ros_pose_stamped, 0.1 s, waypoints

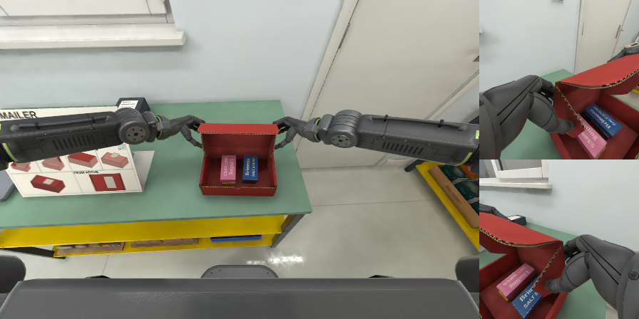R 507 -108 940, -8 64 -77, 97 22 8, 47, tips 13 9 104, 17 69 105, 3 69 105, -11 69 102, -23 71 92. L 511 113 941, -11 -64 -76, -96 26 -8, 47, tips 12 -9 105, 17 -69 106, 3 -69 105, -10 -69 103, -23 -71 92. Base. Head 0 54. Camera 126 0 1361, 58 0 -81, 0 -100 0
right_pose: {position: {x: 0.5072, y: -0.1080, z: 0.9397}, orientation: {x: -0.576, y: -0.743, z: -0.242, w: 0.241}}
right_gripper: {position: 0.0470}
right_thumb: {thumb_x: 0.0127, thumb_y: 0.0095, thumb_z: 0.1044}
right_index: {index_x: 0.0172, index_y: 0.0692, index_z: 0.1053}
right_middle: {middle_x: 0.0029, middle_y: 0.0690, middle_z: 0.1051}
right_ring: {ring_x: -0.0107, ring_y: 0.0690, ring_z: 0.1019}
right_little: {little_x: -0.0233, little_y: 0.0713, little_z: 0.0922}
left_pose: {position: {x: 0.5115, y: 0.1126, z: 0.9410}, orientation: {x: 0.560, y: -0.753, z: 0.239, w: 0.250}}
left_gripper: {position: 0.0473}
left_thumb: {thumb_x: 0.0124, thumb_y: -0.0091, thumb_z: 0.1046}
left_index: {index_x: 0.0173, index_y: -0.0693, index_z: 0.1060}
left_middle: {middle_x: 0.0034, middle_y: -0.0688, middle_z: 0.1051}
left_ring: {ring_x: -0.0102, ring_y: -0.0691, ring_z: 0.1025}
left_little: {little_x: -0.0232, little_y: -0.0707, little_z: 0.0916}
base: {forward: 0.0000, left: 0.0000, turn_left: 0.000}
head: {pan: -0.001, tilt: 0.949}

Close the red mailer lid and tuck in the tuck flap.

right_pose: {position: {x: 0.4979, y: -0.1053, z: 0.9323}, orientation: {x: -0.571, y: -0.747, z: -0.253, w: 0.227}}
right_gripper: {position: 0.0462}
right_thumb: {thumb_x: 0.0137, thumb_y: 0.0110, thumb_z: 0.1037}
right_index: {index_x: 0.0179, index_y: 0.0684, index_z: 0.1054}
right_middle: {middle_x: 0.0029, middle_y: 0.0691, middle_z: 0.1051}
right_ring: {ring_x: -0.0107, ring_y: 0.0686, ring_z: 0.1019}
right_little: {little_x: -0.0232, little_y: 0.0713, little_z: 0.0922}
left_pose: {position: {x: 0.5039, y: 0.1128, z: 0.9331}, orientation: {x: 0.555, y: -0.758, z: 0.248, w: 0.237}}
left_gripper: {position: 0.0262}
left_thumb: {thumb_x: 0.0133, thumb_y: -0.0249, thumb_z: 0.1026}
left_index: {index_x: 0.0173, index_y: -0.0612, index_z: 0.1050}
left_middle: {middle_x: 0.0034, middle_y: -0.0653, middle_z: 0.1051}
left_ring: {ring_x: -0.0102, ring_y: -0.0647, ring_z: 0.1025}
left_little: {little_x: -0.0232, little_y: -0.0663, little_z: 0.0916}
base: {forward: 0.0002, left: -0.0004, turn_left: 0.000}
head: {pan: -0.003, tilt: 0.948}
